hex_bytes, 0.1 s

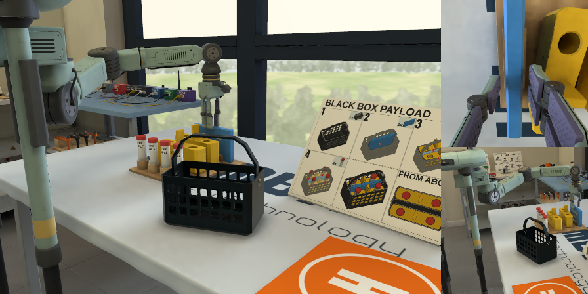R -34 270 1456, 0 100 0, -68 0 -73, 34. Base. Camera 414, 0 24 97, 100 1 0

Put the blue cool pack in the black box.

7FE80683B7FA7FC7FDBD2800800800
